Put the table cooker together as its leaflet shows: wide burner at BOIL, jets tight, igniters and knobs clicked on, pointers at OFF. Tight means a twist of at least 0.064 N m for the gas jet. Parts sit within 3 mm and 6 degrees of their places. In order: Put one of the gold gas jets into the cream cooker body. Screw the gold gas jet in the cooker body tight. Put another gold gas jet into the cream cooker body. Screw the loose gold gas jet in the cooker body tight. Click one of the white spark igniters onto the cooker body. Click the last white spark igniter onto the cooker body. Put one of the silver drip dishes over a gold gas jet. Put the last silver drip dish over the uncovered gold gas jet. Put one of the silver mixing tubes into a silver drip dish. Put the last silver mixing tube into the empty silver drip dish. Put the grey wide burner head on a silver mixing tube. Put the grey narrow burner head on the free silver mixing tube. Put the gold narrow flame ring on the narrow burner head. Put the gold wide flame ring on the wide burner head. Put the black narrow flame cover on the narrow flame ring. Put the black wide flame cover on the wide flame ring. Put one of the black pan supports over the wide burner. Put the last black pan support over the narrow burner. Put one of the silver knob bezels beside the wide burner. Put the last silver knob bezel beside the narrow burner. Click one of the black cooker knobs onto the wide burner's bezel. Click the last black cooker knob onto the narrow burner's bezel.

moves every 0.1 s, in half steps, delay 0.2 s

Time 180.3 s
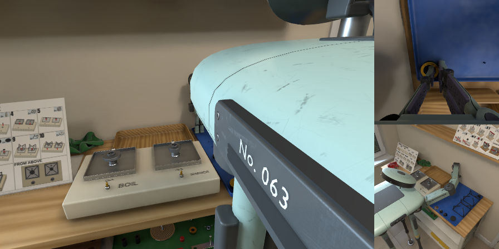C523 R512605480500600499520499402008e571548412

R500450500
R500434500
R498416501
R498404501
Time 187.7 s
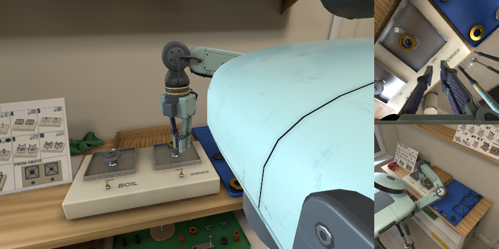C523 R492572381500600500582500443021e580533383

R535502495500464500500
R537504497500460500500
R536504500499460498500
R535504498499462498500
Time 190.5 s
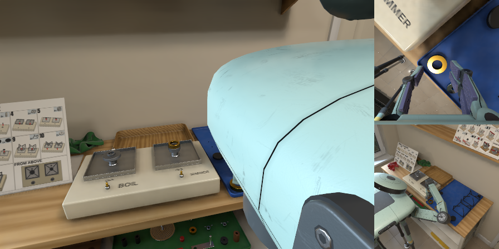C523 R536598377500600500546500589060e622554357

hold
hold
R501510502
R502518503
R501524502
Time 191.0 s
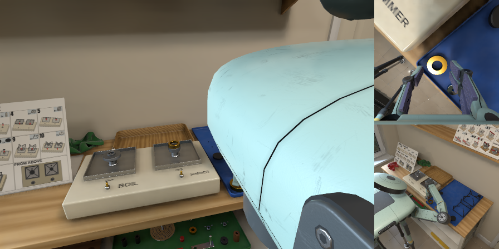C523 R536599377500600500547500589060e622554357

R500526500
R500524500
R500520500
R500512500
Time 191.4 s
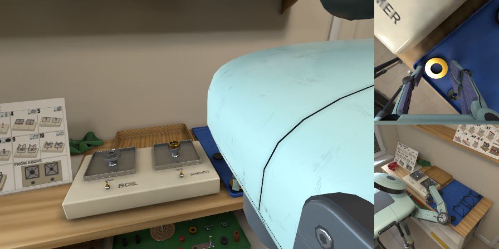C523 R536604378500600500547500589060e623556357

hold
R500500500
R500500500500500500489
hold
hold
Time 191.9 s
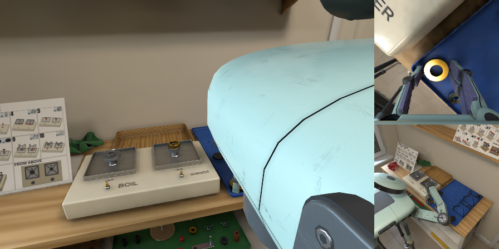C523 R536606378500600500547500588060e623558357

hold
hold
hold
R500500500500500500495
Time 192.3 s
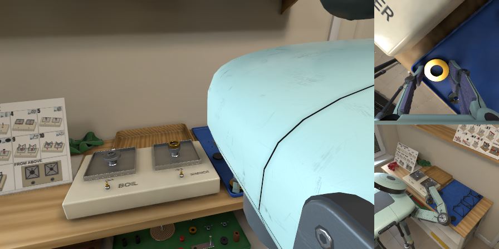C523 R536606378500600500547500588053e623558357

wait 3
R500486500
R501470502
R501448502
R500430500
R500414500
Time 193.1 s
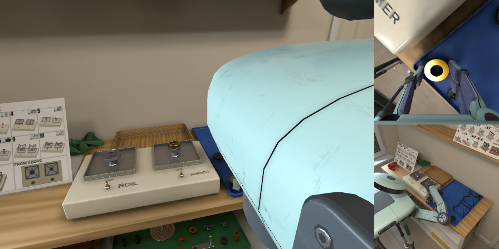C523 R536602378500600500547500588053e623557357

R500406500
R500402500
R492408498500502500500
R461434503500510500500
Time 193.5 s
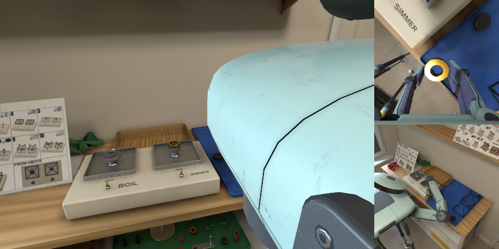C523 R536583378500600500547500589053e621549356

R427466506499520498500
R405488506499526498500e427446552
R400494505501526502500e422470567
R400494505501526502500e416492579
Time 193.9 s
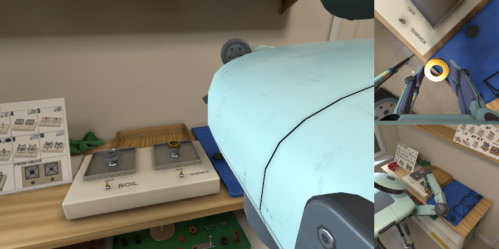C523 R526571379501600499555500583053e612536359

R401494507501528502500e410506581
R398496507501528502500e405510577
R400496505501528502500e403504564
R400496505501528502500e400508556
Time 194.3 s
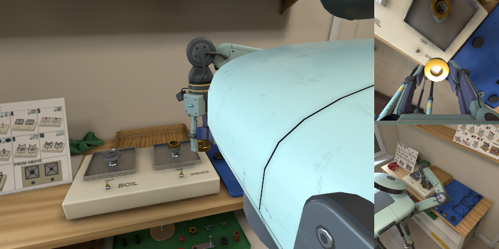C523 R505570380501600500570500571053e594532374

R399496508501528502500e401502543
R400498513501526502500e401510539
R400498520501526502500e403504528
R405502524501524502500e410496513
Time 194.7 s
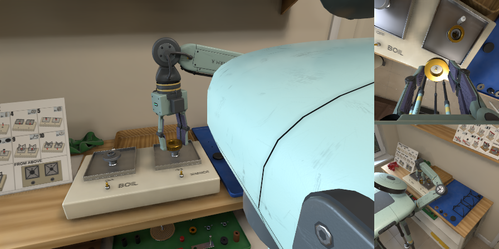C523 R484569381501600500583500555053e573533386

R404502526501524502500e411492505
R402502526501524502500e404512512
R403502528501524502500e402518509
R404502526501524502500e406510496
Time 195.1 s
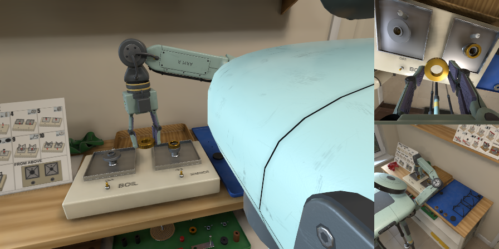C523 R463569386501600499592500540053e552532390

R406502525503524501500e409502487
R413508525504520502500
R430520521502514503500
R455526516501508502500
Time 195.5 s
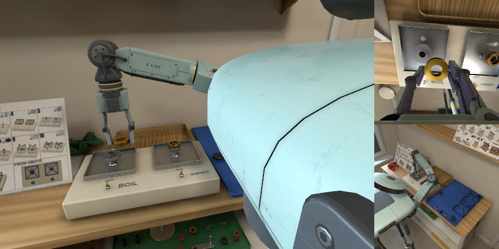C523 R443569391501600499597499524053e531535389

R475524510
R489516505
hold
hold
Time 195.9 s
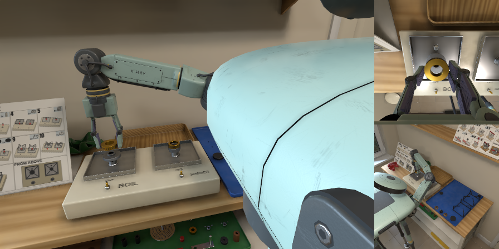C523 R434574394500600500598500519053e521537388

hold
R503504501
R503508501
R500512500
R500512500
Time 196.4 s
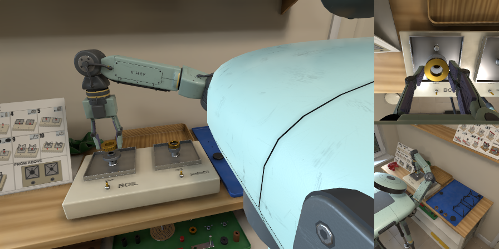C523 R434575394500600500598500519053e521537388

R502514499
R503512501
R501512502
R498512501
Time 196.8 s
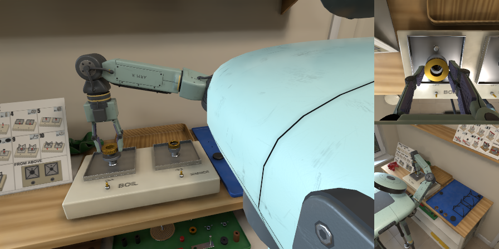C523 R434578394500600500598500519053e522539389

R500512500
R500512500
hold
hold
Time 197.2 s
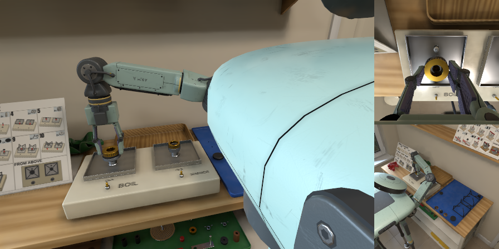C523 R434580394500600500598500519053e522540390

hold
R502504499
R502500499
R499498498
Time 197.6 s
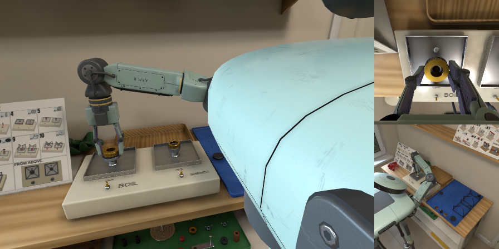C523 R434580394499600500598501519053e523540390

hold
hold
hold
R498500501
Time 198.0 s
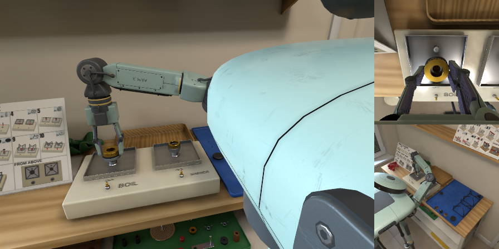C523 R434580394500600500598500519053e522540389

R498502501
R500504500
R500506500
R500506500
hold
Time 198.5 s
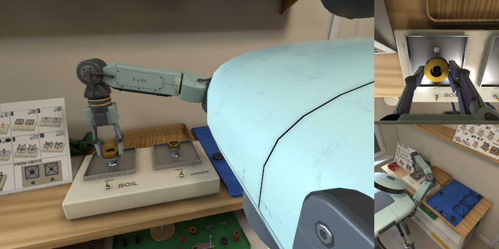C523 R434581394500600500598500519053e522540390

R499502498
R500504500
hold
R500504500
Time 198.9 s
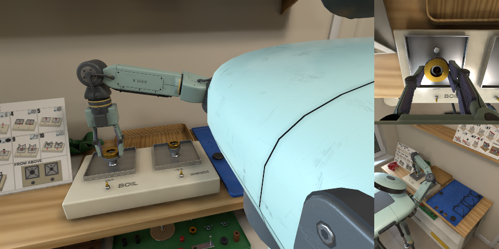C523 R434582394500600500598500519053e522540390

hold
hold
R500502500
R500502500498500501515
R500502500498500501508
